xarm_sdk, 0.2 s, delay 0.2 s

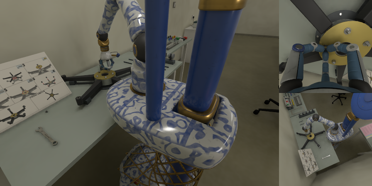R 532 -189 857, 0 0 -100, 1 100 0, 8, tips 0 -12 131, 11 6 131, -11 6 131. Base. Camera -230 452 1296, 49 -66 -56, -82 -58 -3
arm.set_servo_cartesian([532.1, -189.2, 857.0, -179.8, 0.0, 179.3])
arm.set_gripper_position(48)
arm.move_thumb(0.0, -11.5, 131.2)
arm.move_index(10.5, 6.3, 131.5)
arm.move_middle(-10.7, 6.2, 131.2)
base.move(0.0, 0.0, 0.0)

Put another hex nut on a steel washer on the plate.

arm.set_servo_cartesian([533.0, -190.1, 855.7, -179.9, 0.0, 128.0])
arm.set_gripper_position(0)
arm.move_thumb(0.0, -9.7, 129.6)
arm.move_index(6.0, 3.5, 128.8)
arm.move_middle(-7.8, 4.1, 129.6)
base.move(0.0, -0.1, 0.0)
